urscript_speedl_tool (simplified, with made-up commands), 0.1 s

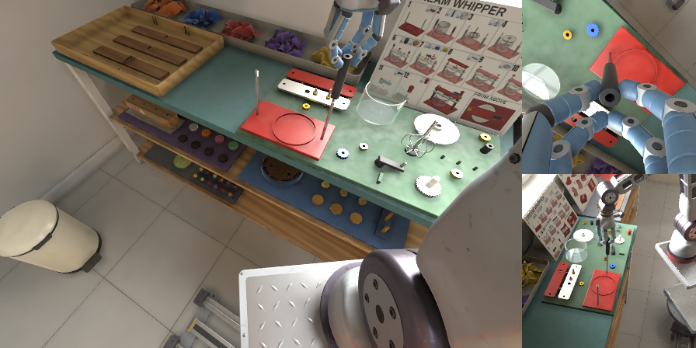R 171 268 471, 0 100 2, -98 1 -20, 14, tips 18 -14 147, 18 17 146, -18 4 147, -18 -7 147. Head -5 56. Camera 534, 0 83 55, 100 0 0

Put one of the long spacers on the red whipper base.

speedl(in_tool([0.001, 0.000, 0.032, 0.00, 0.00, 0.00]), a=5)
rq_move(254)
set_thumb([0.000, 0.000, 0.000])
set_index([0.000, 0.000, 0.000])
set_middle([0.000, 0.000, 0.000])
set_ring([0.000, 0.000, 0.000])
set_head([0.00, 0.00])
